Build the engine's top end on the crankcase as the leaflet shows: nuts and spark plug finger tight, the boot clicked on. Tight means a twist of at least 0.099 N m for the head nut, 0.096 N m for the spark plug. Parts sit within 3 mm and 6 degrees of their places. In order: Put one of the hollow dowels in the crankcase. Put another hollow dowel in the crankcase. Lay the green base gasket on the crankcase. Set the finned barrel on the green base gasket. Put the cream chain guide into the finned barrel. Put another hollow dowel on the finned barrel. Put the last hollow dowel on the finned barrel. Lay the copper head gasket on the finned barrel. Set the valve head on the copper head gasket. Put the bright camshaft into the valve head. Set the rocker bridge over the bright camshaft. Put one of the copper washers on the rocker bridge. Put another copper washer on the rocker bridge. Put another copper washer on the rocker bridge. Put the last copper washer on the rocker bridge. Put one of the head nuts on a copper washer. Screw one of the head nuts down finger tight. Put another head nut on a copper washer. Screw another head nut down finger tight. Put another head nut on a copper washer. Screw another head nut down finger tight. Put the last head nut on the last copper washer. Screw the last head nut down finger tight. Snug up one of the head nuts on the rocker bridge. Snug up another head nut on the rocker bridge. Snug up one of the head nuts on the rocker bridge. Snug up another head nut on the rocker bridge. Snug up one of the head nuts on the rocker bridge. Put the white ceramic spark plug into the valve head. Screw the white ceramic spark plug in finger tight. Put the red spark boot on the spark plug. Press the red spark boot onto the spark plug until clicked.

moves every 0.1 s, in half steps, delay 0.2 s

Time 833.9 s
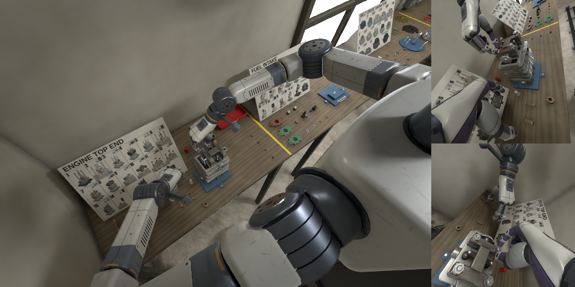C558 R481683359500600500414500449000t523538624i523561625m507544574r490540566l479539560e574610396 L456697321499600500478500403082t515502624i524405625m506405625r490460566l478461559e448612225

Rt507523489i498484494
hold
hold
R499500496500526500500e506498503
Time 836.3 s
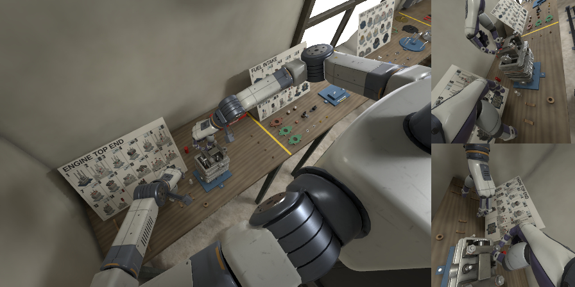C558 R481684360500600500400500492002t527535623i521562624m507544574r490540566l479539560e578614396 L456697321499600500478500403082t515502624i524405625m506405625r490460566l478461559e448612225

Rt496496503i502501502
Rt494502503i501498501
Rt494505502i500498501
Rt497504501
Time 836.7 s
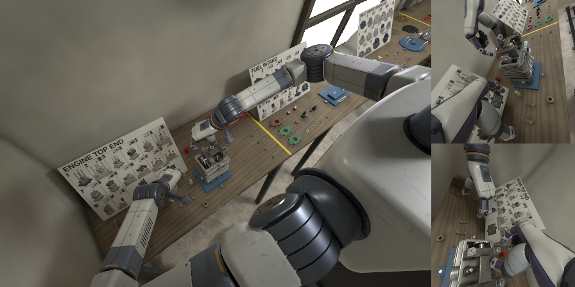C558 R481683359500600500400500492020t527522623i521570624m507544574r490540566l479539560e578614396 L456697321499600500478500403082t515502624i524405625m506405625r490460566l478461559e448612225

hold
Rt501500500
hold
hold
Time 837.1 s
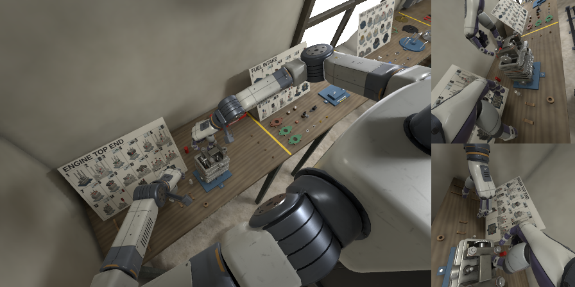C558 R481683359500600500400500492015t521526625i521568625m507544574r490540566l479539560e578614396 L456697321499600500478500403082t515502624i524405625m506405625r490460566l478461559e448612225

hold
hold
R501498499t501498499
hold
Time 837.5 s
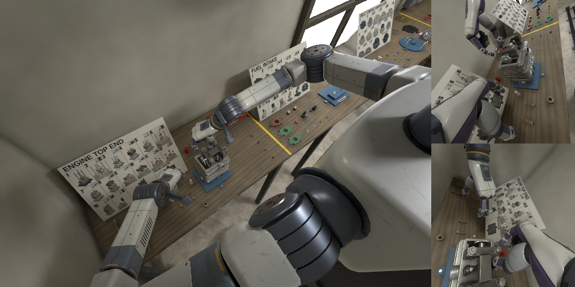C558 R481684359500600500400500492015t522526625i521568625m507544574r490540566l479539560e578614396 L456697321500600500478500403082t515502624i524405625m506405625r490460566l478461559e448612225

hold
Rt501499500
Rt501499501
hold
R499502499500494500500t502499501
R499502499500484500500
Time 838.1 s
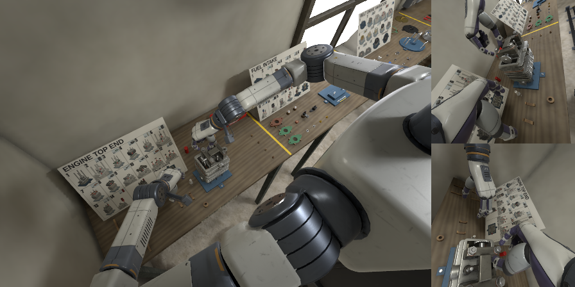C558 R481683359500600500400500492015t522526624i521568625m507544574r490540566l479539560e578614396 L456697321500600500478500403082t515502624i524405625m506405625r490460566l478461559e448612225

R497500497500476500500
R499500499500474500500
R499500499500474500500
R497500500500474500500
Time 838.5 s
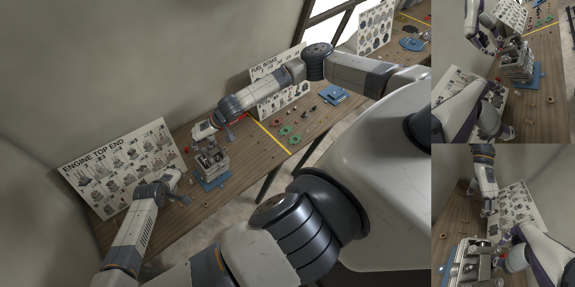C558 R481683359500600500401500485016t522526625i521568625m507544574r490540566l479539560e577613397 L456697321500600500478500403082t515502624i524405625m506405625r490460566l478461559e448612225

R496500498500478500500t499500500
R497500500
hold
hold
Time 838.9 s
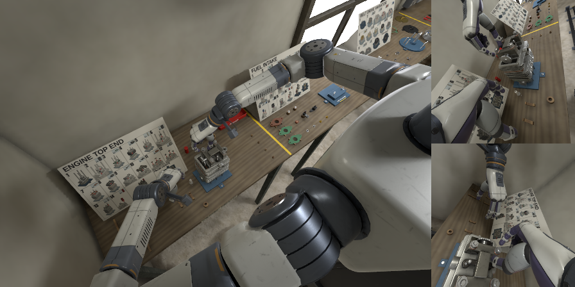C558 R481683359500600500406500467016t523525625i521568625m507544574r490540566l479539560e576610397 L456697321500600500478500403082t515502624i524405625m506405625r490460566l478461559e448612225

hold
R500500503
hold
hold
hold
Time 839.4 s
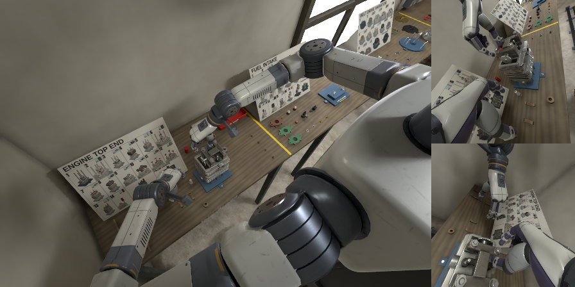C558 R480683359500600500406500465016t522525625i521568625m507544574r490540566l479539560e575610397 L456697321500600500478500403082t515502624i524405625m506405625r490460566l478461559e448612225

Rt500508500i500493500
Rt501524495i501486496
Rt501524495i500486496
Rt502522494i500486495
R499500499t502528488i499487494
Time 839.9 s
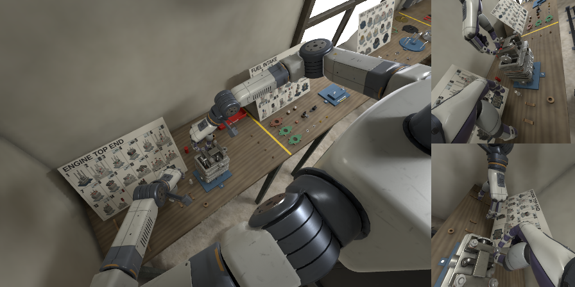C558 R480683359500600500406500466001t523536624i521560624m507544574r490540566l479539560e575610397 L456697321500600500478500403082t515502624i524405625m506405625r490460566l478461559e448612225

Rt502530486
Rt503528486
Rt505527487i499484494
Rt507526488
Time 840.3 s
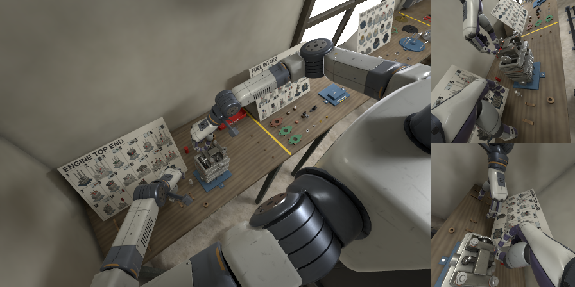C558 R481683359500600500406500466000t523539624i522561624m507544574r490540566l479539560e576610397 L456697321499600500478500403082t515502624i524405625m506405625r490460566l478461559e448612225

hold
R494500494
hold
hold
R497500491500524500500
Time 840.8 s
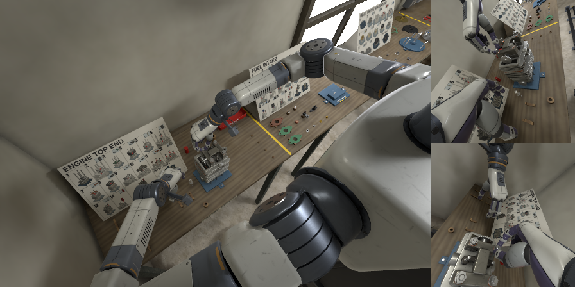C558 R481683360500600500406500465000t525539624i524562624m507544574r490540566l479539560e576610397 L456697321499600500478500403082t515502624i524405625m506405625r490460566l478461559e448612225

R499500493500546500500
R499500493499542501500
hold
hold
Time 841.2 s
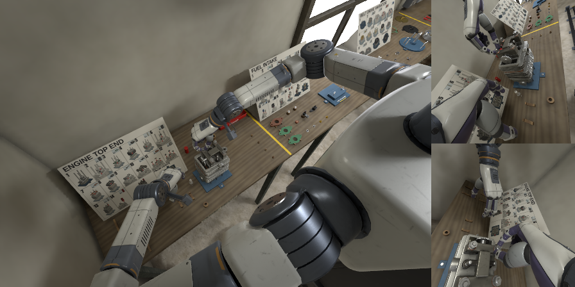C558 R481683359501600500402501482000t523539624i524562624m507544574r490540566l479539560e576611397 L456697321499600500478500403082t515502624i524405625m506405625r490460566l478461559e448612225

hold
R494500494500518500500
R496500496500534500500
R496500496501530501500
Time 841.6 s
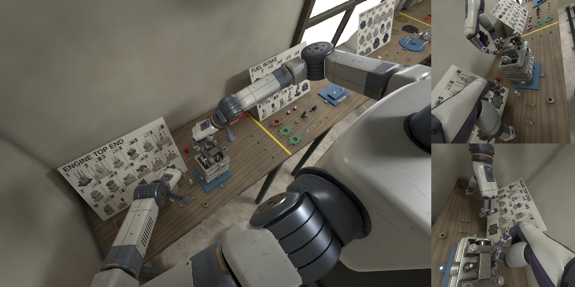C558 R482683359500600500401500487000t523539624i524562624m507544574r490540566l479539560e577612397 L456697321499600500478500403082t515502624i524405625m506405625r490460566l478461559e448612225

hold
R493500498500504500500
hold
hold
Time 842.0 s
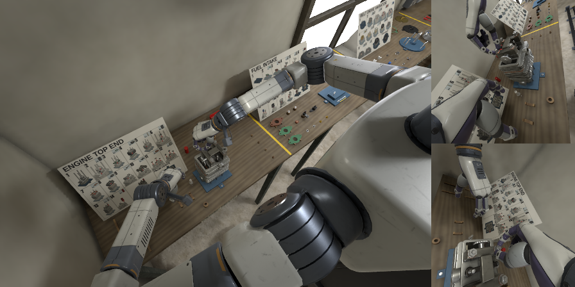C558 R482683359500600501400500502000t522539624i524562624m507544574r490540566l479539560e578616396 L456697321499600500478500403082t515502624i524405625m506405625r490460566l478461559e448612225

R493500496
Rt505489500i501507499
Rt510486499i500507499
Rt514487497
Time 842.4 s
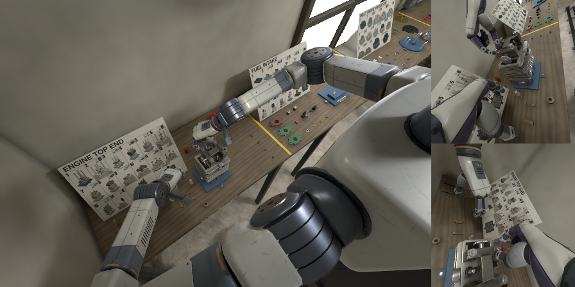C558 R482683359500600500400500503000t522539624i524562624m507544574r490540566l479539560e578616396 L456697321499600500478500403082t515502624i524405625m506405625r490460566l478461559e448612225

R499502499t509484498i500506501
Rt498484500i499501501
Rt488489503i499499501
Rt485499504i498498501
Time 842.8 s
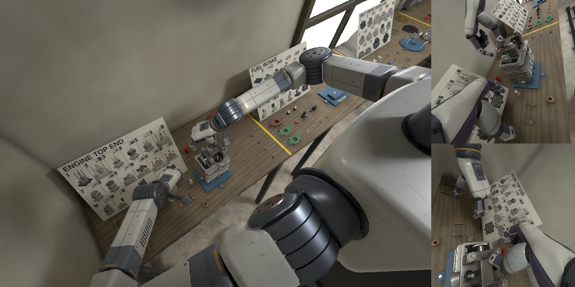C558 R480683359500600500400500503017t535525621i524570624m507544574r490540566l479539560e577616395 L456697321500600500478500403082t515502624i524405625m506405625r490460566l478461559e448612225

Rt488507503
Rt494511501i499499500
Rt500509499i499499500
Rt503504499
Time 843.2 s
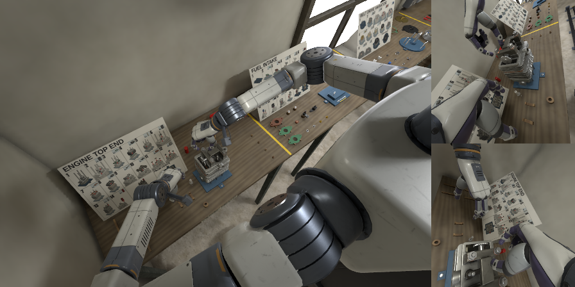C558 R481682359500600500400500503020t520521625i522568625m507544574r490540566l479539560e577616396 L456697321499600500478500403082t515502624i524405625m506405625r490460566l478461559e448612225

Rt503500500
Rt504497500
R501498499t504496500
R501490499t503496500
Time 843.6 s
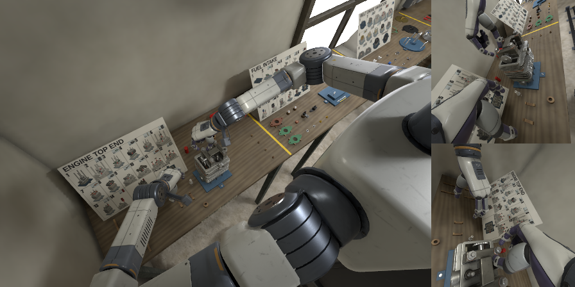C558 R481684359500600500400500503013t521528625i521568625m507544574r490540566l479539560e577616395 L456697321500600500478500403082t515502624i524405625m506405625r490460566l478461559e448612225

R500482500
R501472501500496500500
R504468504500490500500t500499500e504470513
R510476507500482500500t499501500e508466517
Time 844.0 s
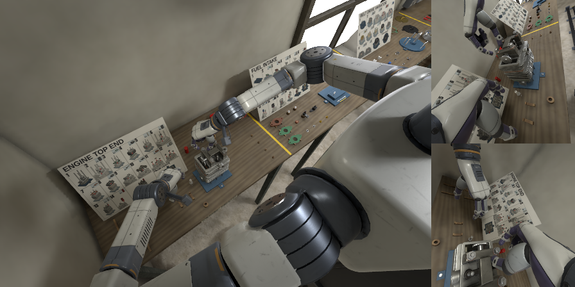C558 R481682359500600500400500503016t524525624i521568625m507544574r490540566l479539560e578615396 L456697321500600500478500403082t515502624i524405625m506405625r490460566l478461559e448612225

R514488512500474500500
R518498513500466500500
R519498515500462500500
R522502515500462500500
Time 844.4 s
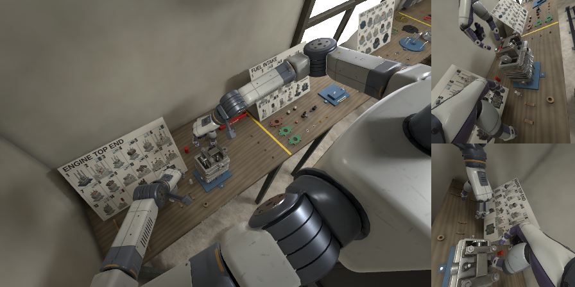C558 R483678360500600500401500490016t523525625i521568625m507544574r490540566l479539560e579610399 L456697321500600500478500403082t515502624i524405625m506405625r490460566l478461559e448612225

R521500516500462500500
R519500517500462500500
R517498517500462500500
R517498517499462499500
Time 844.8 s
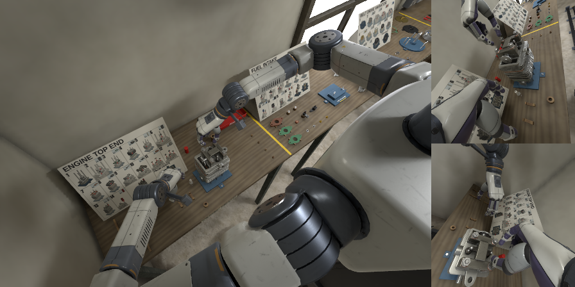C558 R487678363500600501405500468016t523525625i521568625m507544574r490540566l479539560e582605401 L456697321500600500478500403082t515502624i524405625m506405625r490460566l478461559e448612225

R518500513497464500500
R518508513500468500500
R515516510500474500500e506516497
R510524504500484500500e499514496
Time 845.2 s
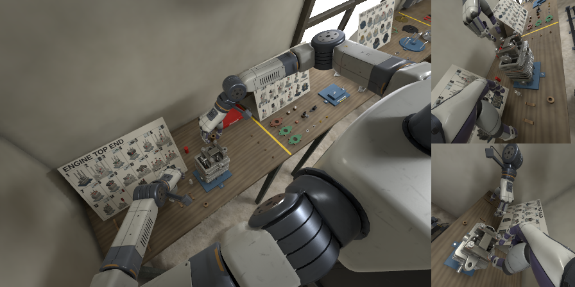C558 R490677366500600500417500444016t523525625i521567625m507544574r490540566l479539560e584606402 L456697321500600500478500403082t515502624i524405625m506405625r490460566l478461559e448612225

R504526502500492500500
R500524500
R500516500
hold
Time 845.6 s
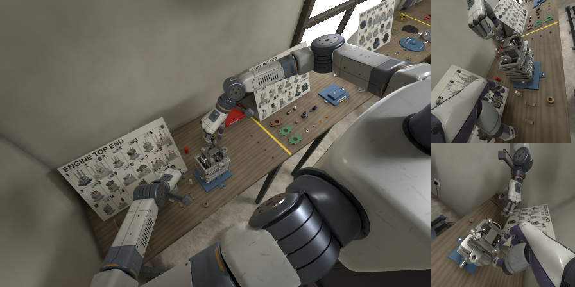C558 R492682367500600500423500436016t523525625i521567625m507544574r490540566l479539560e585609401 L456697321500600500478500403082t515502624i524405625m506405625r490460566l478461559e448612225

R499502499
hold
hold
hold
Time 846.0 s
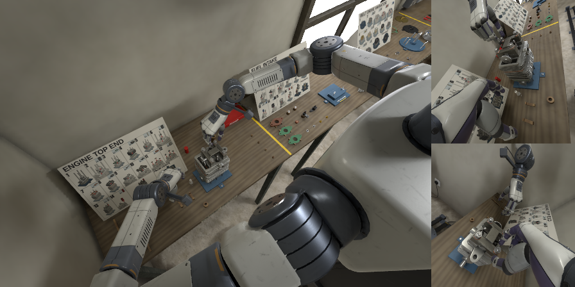C558 R492683367500600500423500436016t523525625i521567625m507544574r490540566l479539560e585610401 L456697321500600500478500403082t515502624i524405625m506405625r490460566l478461559e448612225

Rt499507500i499493500
Rt500521497i500486496
Rt501523496i500486496
Rt502523494i500487495
Rt502528488i499487494
